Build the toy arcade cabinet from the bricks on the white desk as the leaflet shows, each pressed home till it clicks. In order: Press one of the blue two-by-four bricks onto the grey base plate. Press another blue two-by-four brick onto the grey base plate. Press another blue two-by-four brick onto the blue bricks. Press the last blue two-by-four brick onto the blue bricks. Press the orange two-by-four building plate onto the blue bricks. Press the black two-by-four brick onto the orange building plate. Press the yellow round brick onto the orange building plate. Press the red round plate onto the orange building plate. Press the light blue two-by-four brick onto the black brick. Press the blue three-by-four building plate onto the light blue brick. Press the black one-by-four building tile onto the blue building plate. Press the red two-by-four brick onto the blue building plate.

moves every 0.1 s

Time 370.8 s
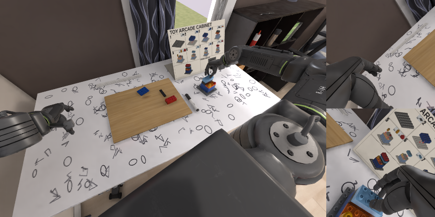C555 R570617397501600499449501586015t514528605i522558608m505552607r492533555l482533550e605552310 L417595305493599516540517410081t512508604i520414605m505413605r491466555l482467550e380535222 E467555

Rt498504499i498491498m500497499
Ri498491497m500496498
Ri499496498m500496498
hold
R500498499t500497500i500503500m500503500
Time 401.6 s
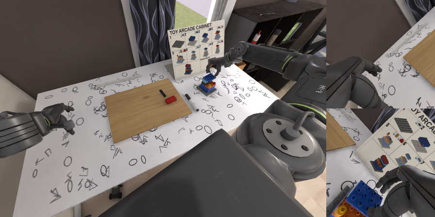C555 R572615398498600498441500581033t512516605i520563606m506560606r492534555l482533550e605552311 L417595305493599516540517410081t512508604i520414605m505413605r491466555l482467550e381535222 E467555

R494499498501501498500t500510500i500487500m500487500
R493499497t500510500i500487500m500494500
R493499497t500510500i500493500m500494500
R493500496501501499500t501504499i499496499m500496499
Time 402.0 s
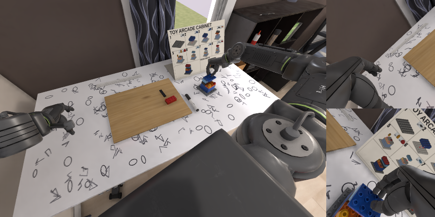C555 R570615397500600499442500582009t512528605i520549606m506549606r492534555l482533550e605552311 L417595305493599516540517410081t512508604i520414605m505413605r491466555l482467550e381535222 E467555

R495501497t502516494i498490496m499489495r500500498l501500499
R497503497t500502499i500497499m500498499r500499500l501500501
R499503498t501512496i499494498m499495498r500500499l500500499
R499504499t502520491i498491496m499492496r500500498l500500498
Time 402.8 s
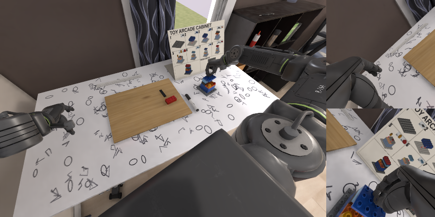C555 R569617398500600500443499582000t512535603i519544604m505545604r492534555l482533549e605552312 L417595305493599516540517410081t512508604i520414605m505413605r491466555l482467550e381535222 E467555

R500512498t500494502i502504501r500500501
R500514497i502505502m501504502
Rt501494502i502506502
Rt501493502i502507503m501505503
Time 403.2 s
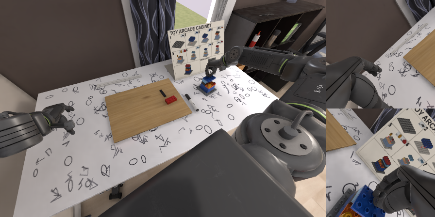C555 R569618398499600501443499582000t512534604i519543603m505544603r492534556l482533550e605552313 L417595306493598516540517410081t512508604i520414605m505413605r491466555l482467550e381535223 E467555

R501512497498499499500t502493502i503509503m501506503
Rt502493502i503510504
Rt502492502i503512504m501508504
Ri503513504
R501510497t502491502i504514504m500509504
R500507497i504515504m500510504
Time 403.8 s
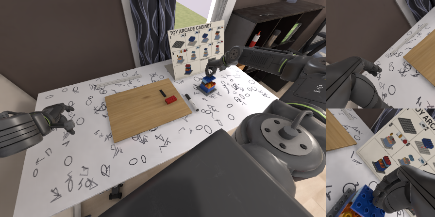C555 R569618398500600501443499582000t512534604i519543603m505545604r492534556l482533550e605552313 L417595306493598516540517410081t512508604i520414605m505413605r491466555l482467550e381535223 E467555

R500503497t503490503i504516505m500510505
R499500497t503489503
R499496498i503515504m501509504
R499493499t500501499
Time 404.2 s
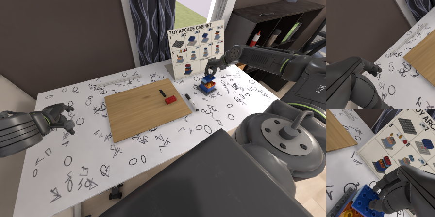C555 R569617397500600500442500582017t514525606i522557608m505551607r492534556l482533550e605552311 L417595305493599516540517410081t512508604i520414605m505413605r491466555l482467550e380535222 E467555

R500492500t499504499i500501500m501505502
Rt498506499i498491498m500502501
R500495498t499504499i498490497m500495498
Ri498493498m499493497
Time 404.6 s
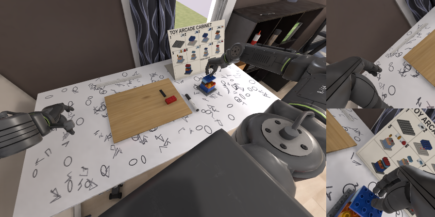C555 R569615397500600499442501582008t513530605i521550606m506552607r492534556l482533550e605551311 L417595305493599516540517410081t512508604i520414605m505413605r491466555l482467550e381535222 E467555

hold
hold
R500494499t500497500i500503500m500502500
R498489498t500491500i500508500m500508500
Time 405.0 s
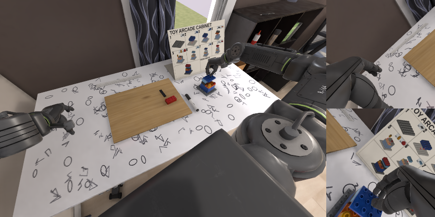C555 R569615397500600499442501582006t513530604i520549606m505549606r492534556l482533550e605551310 L417595305493599516540517410081t512508604i520414605m505413605r491466555l482467550e381535222 E467555

R490487496t500486500i500513500m500513500
R480489494500501500500t500483500i500516500m500516500
R470495492500507500500t500482500i500518500m500517500
R464500490500514500500t500485500i500515500m500515500
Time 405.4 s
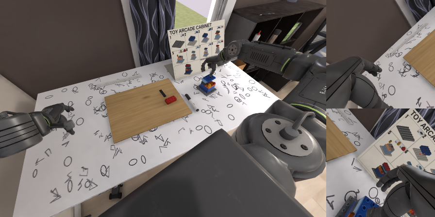C555 R562612395501600499446501584048t513509605i520570606m505570606r492534556l482533550e606551310 L417595305493599516540517410081t512508604i520414605m505413605r491466555l482467550e380535222 E467555

R462503490500520500500
R463503491500522500500
R466503492500523500500t500498500
R470503493501524500500
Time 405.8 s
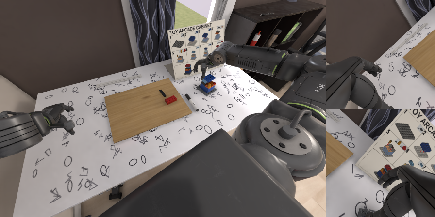C555 R551613392501600499468502595061t513502605i520576606m505576606r492534556l482533550e604551313 L417595305493599516540517410081t512508604i520414605m505413605r491466555l482467550e381535222 E467555

R472503494501524500500
R474503494501524501500
R474503494500523501500
R475503493500523500500
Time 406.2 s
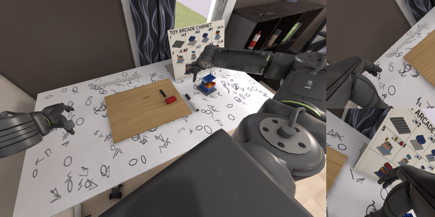C555 R542614390500600499495501600061t513502605i520576606m505576606r492534556l482533550e600552318 L417595305493599516540517410081t512508604i520414605m505413605r491466555l482467550e381535222 E467555

R475503493501523500500
R476503493501523500500e476501523
R476502493501523500500
R476502493500523500500
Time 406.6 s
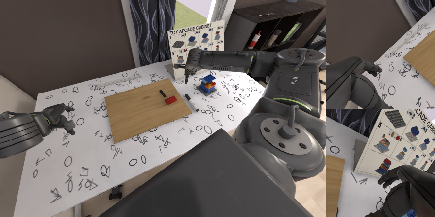C555 R534616388500600500522500598061t513502605i520576606m505576606r492534556l482533550e593554324 L417596305493599516540517410081t512508604i520414605m505413605r491466555l482467550e381535222 E467555

R476503493500524500500
R475504494499523500500e465493526
R474504493499523500500e458476527 Le500503500
R475502493500523499500e452463526
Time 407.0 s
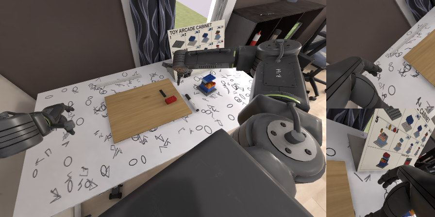C555 R525618386499600499547502588061t513502605i520576606m505576606r492534556l482533550e582552332 L417595305493599516540517410081t512508604i520414605m505413605r491466555l482467550e381535222 E467555

R477499493500524499500e448459523
R477498493501524499500e446463519
R475499493500524499500e443469515
R472501493500523499500e440476512
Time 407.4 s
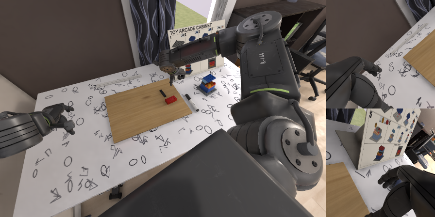C555 R517618384499600499569501572061t513502605i520576606m505576606r492534556l482533550e565539339 L417595305493599516540517410081t512508604i520414605m505413605r491466555l482467550e381535222 E467555

R468502493500523499500e438483509
R465503493500522500500e438488506
R465508491500518500500
R467514491500513500500e451505503
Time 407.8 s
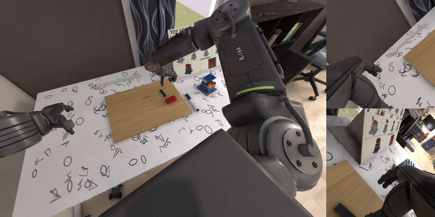C555 R506619382500600500584501554061t513502605i520576606m505576606r492534556l482533550e546534341 L417595305493599516540517410081t512508604i520414605m505413605r491466555l482467550e381535222 E467555

R474520492500508500500
R482524494
R491524496
R497521498
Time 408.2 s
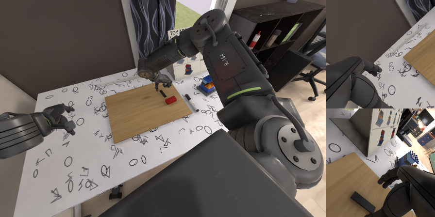C555 R500628380500600499587500549061t513502605i520576606m505576606r492534556l482533550e535539342 L417596305493599516540517410081t512508604i520414605m505413605r491466555l482467550e381536222 E467555

R500516499
R500512499
hold
hold
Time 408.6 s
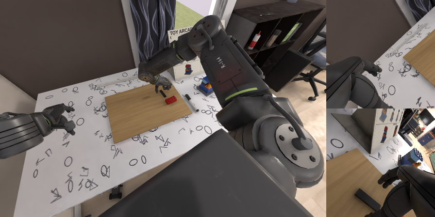C555 R500632380500600499587501549061t513502605i520576606m505576606r492534556l482533550e534543342 L417596305493599516540517410081t512508604i520414605m505413605r491466555l482467550e381536222 E467555

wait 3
R501500500
R502500500
hold
hold
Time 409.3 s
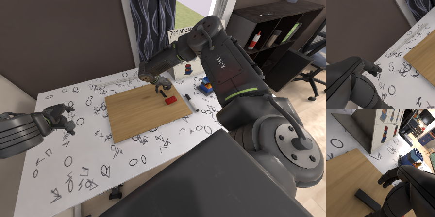C555 R500632380500600500587501549061t513502605i520576606m505576606r492534556l482533550e534543342 L417596305493599516540517410081t512508604i520414605m505413605r491466555l482467550e381536222 E467555

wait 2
Rt500499500i499502500m500496499
Rt500495500i497507500m499481492
Rt500491499i495510499m499468477
Rt500490499i494510498m500468466
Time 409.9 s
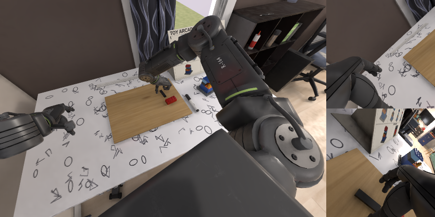C555 R500632380500600500587501549060t513497605i517583605m504555596r492534556l482533550e534543342 L417596305493599516540517410081t512508604i520414605m505413605r491466555l482467550e381536222 E467555

Rt500492498m502481468
Rt500496499m501493481
hold
Rm500500497
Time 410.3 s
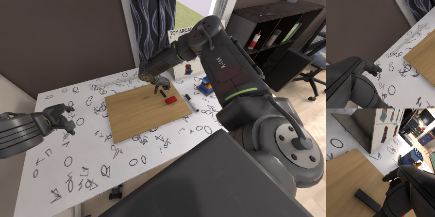C555 R500632380500600500587501549061t513489603i513589604m505537563r492534556l482533550e534543342 L417596305493599516540517410081t512508604i520414605m505413605r491466555l482467550e381536222 E467555

Rt500507501i500497501
R501501500t500511498i500492501
R501503500t500514493i500489497
R502506499t500513487i500489491
R501508498t500511489i500488487
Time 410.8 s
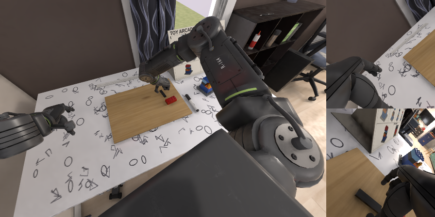C555 R500633380500600499587501549038t513506597i513576601m505537563r492534556l482533550e534543342 L417596305493599516540517410081t512508604i520414605m505413605r491466555l482467550e381536222 E467555

R501509498t500511493i500490490
R501510498t501510498i501490496
R501511498t501505499i501491499
R501511498i501495500
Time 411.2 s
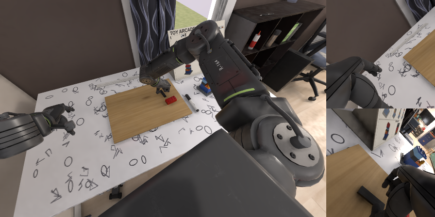C555 R501636380500600499587501549021t513517591i513564592m505537563r492534556l482533550e533546342 L417596305493599516540517410081t512508604i520414605m505413605r491466555l482467550e381536222 E467555

R501510499i500496500
R502509499i500498500e494504499
R502507499t500502500
R502506499t500501500i501498499
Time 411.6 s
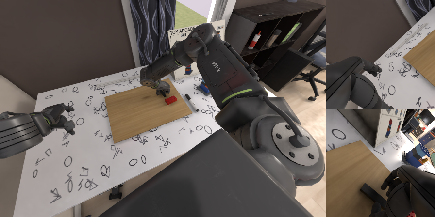C555 R501640380500600500587501549017t514518590i514559592m505537563r492534556l482533550e532547342 L417595305493599516540517410081t512508604i520414605m505413605r491466555l482467550e381536222 E467555

R501504499t500503499i501496498m500500498r500500498l500500498
Rt500500501i500499500m500500499r499500500l501500500
R501501500t500501501i499502501m500500501r500500501l500500501
Rm500500501r500500501l500500501
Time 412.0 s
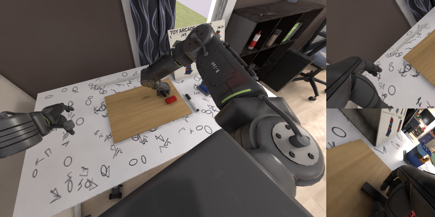C555 R501641380500600499587501549015t514520591i514557591m505537562r491534555l482533550e532547342 L417595305493599516540517410081t512508604i520414605m505413605r491466555l482467550e381535222 E467555

hold
hold
R500500500t501505500i501495500
R499500500
Ri501495500
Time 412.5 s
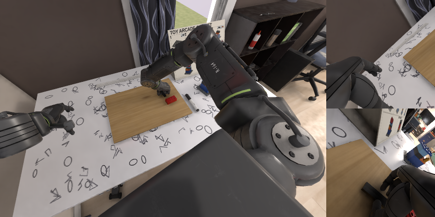C555 R501641380500600500587501549010t515524591i515555592m505537562r492534556l482533550e531548342 L417595305493599516540517410081t512508604i520414605m505413605r491466555l482467550e381535222 E467555

Ri500495500
Rt500501500i500495500
Rt500502500i501495500
Rt500503500i500499500
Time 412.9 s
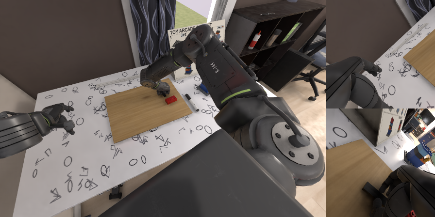C555 R501641380500600500587501549005t515526591i515550592m505537562r492534556l482533550e531548342 L417595305493599516540517410081t512508604i520414605m505413605r491466555l482467550e381535222 E467555

Rt500501499i500498499r500500499
Rt500503497i501496497m500500497r500500497l500500498
Rt500502498l501500498
Rt500504498i501494498m500500497r500500497l501500498
Ri500495499m500500497l501500498
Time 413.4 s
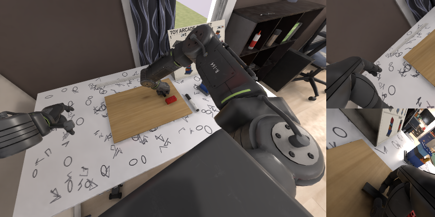C555 R501641380500600500587501549005t515526590i516550591m505537559r492534553l483533548e531548342 L417595305493599516540517410081t512508604i520414605m505413605r491466555l482467550e381535222 E467555

Rr500500498l500500498
Ri501495498m500500497r500500498l500500498
hold
hold
Rm500501498r500501498l500501499
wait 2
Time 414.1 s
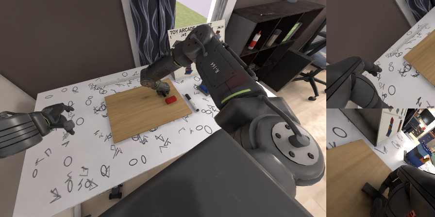C555 R501641380500600500587501549005t515525590i516549592m505538554r492534549l482534545e531548342 L417595305493599516540517410081t512508604i520414605m505413605r491466555l482467550e381535222 E467555

R500498500
R500496500r500501499l500501499
R500493500
R500491500
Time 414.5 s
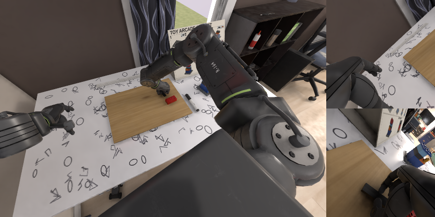C555 R501640380499600500587501549005t514526590i516549592m505538554r492535548l482535544e531547342 L417595305493599516540517410081t512508604i520414605m505413605r491466555l482467550e381535222 E467555

R500489500
R500490499
R500492499
hold
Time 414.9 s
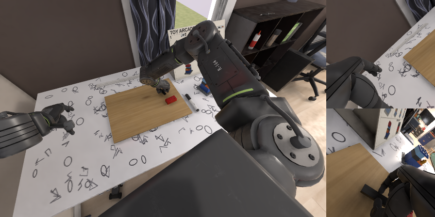C555 R501637380500600500587501549005t514526590i516549592m505538554r492535548l482535544e532545342 L417595305493599516540517410081t512508604i520414605m505413605r491466555l482467550e381535222 E467555

hold
R501499499
Rt501504498
hold
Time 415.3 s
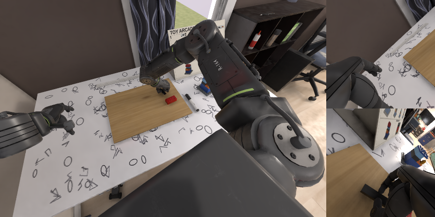C555 R501637380500600500587501549005t515526590i516549592m505538554r492535548l482535544e533545342 L417595305493599516540517410081t512508604i520414605m505413605r491466555l482467550e381535222 E467555

R501498500
R502496500
R503492501
R505488501
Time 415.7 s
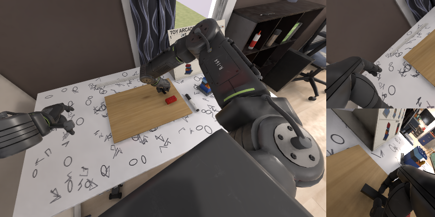C555 R501635381499600500587501549005t515525590i516549592m505538554r492535548l482535544e533544342 L417595305493599516540517410081t512508604i520414605m505413605r491466555l482467550e381535222 E467555

R507484502
R511480503
R516478504500497500500
R522478505500493500500
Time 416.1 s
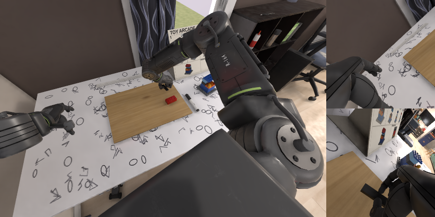C555 R504630382499600500587501550005t515525590i516549592m505538554r492535548l482535544e538540342 L417595305493599516540517410081t512508604i520414605m505413605r491466555l482467550e381535222 E467555

R526481505500487500500
R527485505500483500500e531483497
R527488504500481500500
R525490503500480500500e537494495
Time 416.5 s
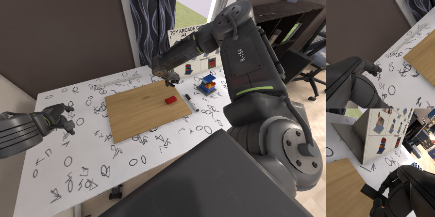C555 R513625384499600500575501566005t515525590i516549592m505538554r492535548l482535544e549535341 L417596305493599516540517410081t512508604i520414605m505413605r491466555l482467550e381536222 E467555

R523491502500480500500e543503494
R522492502500480500500e545508492
R521492502500480500500e544510490
R520493502500480500500e542512489
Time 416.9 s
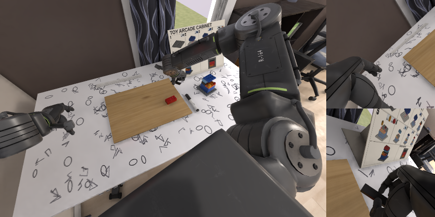C555 R521622385500600499557501582005t515526590i516549592m505538554r492535548l482535544e563536339 L417595305493599516540517410081t512508604i520414605m505413605r491466555l482467550e381535222 E467555

R519493502500480500500e542514487
R519493503501480500500
R520494503501479500500e540516483
R519493504500479500500
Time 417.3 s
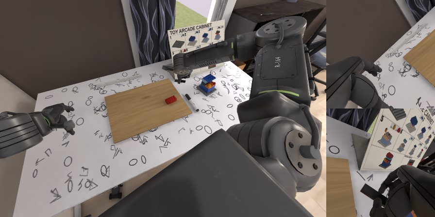C555 R527620386500600499536501593005t515526590i516549592m505538554r492535548l482535544e577540334 L417595305493599516540517410081t512508604i520414605m505413605r491466555l482467550e381536222 E467555

R519493504500480500500e537518480
R518492504500480500500t501504499i500495497
R519492504501480500500e531517479
R519491504501479500500
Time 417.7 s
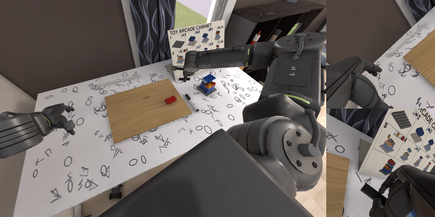C555 R533618388500600499513501599006t516525591i515549592m505538554r492535548l482535544e589546328 L417595305493599516540517410081t512508604i520414605m505413605r491466555l482467550e381536222 E467555

R519493503501480500500
R519493503500480501500
R519494504500480500500
R520494504500479500500
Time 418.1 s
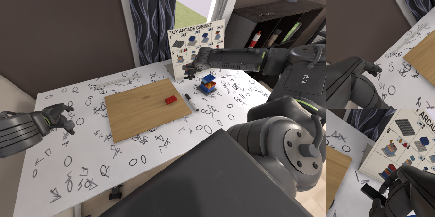C555 R539616390500600499490501599006t516525591i515548591m505538554r492535548l482535544e597549321 L417595305493599516540517410081t512508604i520414605m505413605r491466555l482467550e381536222 E467555

R520494505500479500500
R521494506500480500500
R522494506500480500500
R525495506500480500500
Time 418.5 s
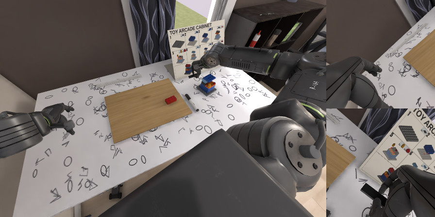C555 R546614392501600499467501594005t516525591i515548591m505538554r492535548l482535544e602551316 L417595305493599516540517410081t512508604i520414605m505413605r491466555l482467550e381536222 E467555

R528496507501479500500
R531497508501480501500
R532496509501483501500
R532495510
